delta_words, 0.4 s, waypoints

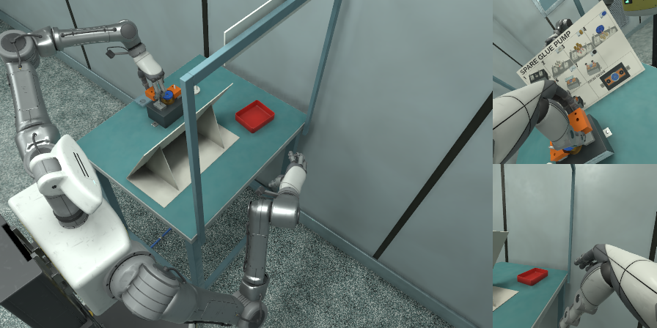R 165 1056 770, -21 70 68, 61 -45 65, 104, tips 9 -10 133, 25 112 135, 7 113 135, -11 113 131. L -300 1056 1114, 0 100 0, -80 0 61, 39, tips 14 -22 134, 25 -76 135, 7 -77 135, -11 -46 61. Base. Camera 1220, 4 80 60, 100 -5 0

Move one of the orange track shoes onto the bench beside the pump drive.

R left 1 up 1 near 1 tipaway 0t500500500i500500500r500500500 L left 57 down 36 near 57 tipaway 0 close 15t501482496i499509498m500509497r500500499 B500500500
